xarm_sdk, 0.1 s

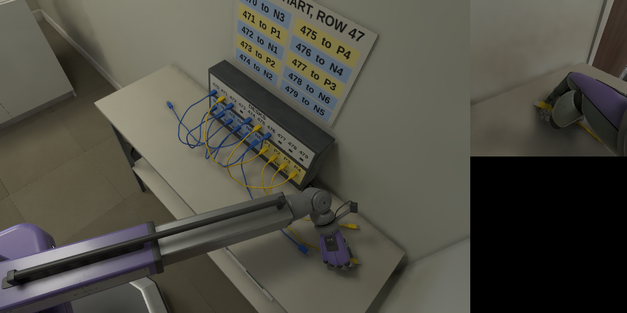R 870 -324 14, 52 -38 -77, -60 -80 -1, 0, tips 14 35 121, 16 59 122, 7 32 77, -8 29 70, -16 30 60. Base. Camera 419 -312 873, 33 46 -82, 85 -52 5
arm.set_servo_cartesian([870.0, -323.8, 14.5, -179.5, -39.8, -37.2])
arm.set_gripper_position(0)
arm.move_thumb(14.4, 34.8, 121.3)
arm.move_index(16.1, 59.2, 121.7)
arm.move_middle(6.7, 32.4, 77.0)
arm.move_ring(-8.3, 29.2, 70.0)
arm.move_little(-16.4, 30.1, 60.3)
base.move(0.0, 0.0, 0.0)

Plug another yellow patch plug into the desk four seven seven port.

arm.set_servo_cartesian([869.9, -322.7, 16.2, -179.5, -39.8, -37.2])
arm.move_thumb(18.3, 54.9, 113.0)
arm.move_index(18.8, 41.0, 115.9)
arm.move_middle(6.7, 31.4, 73.0)
arm.move_ring(-8.3, 28.2, 66.0)
arm.move_little(-16.4, 30.0, 58.5)
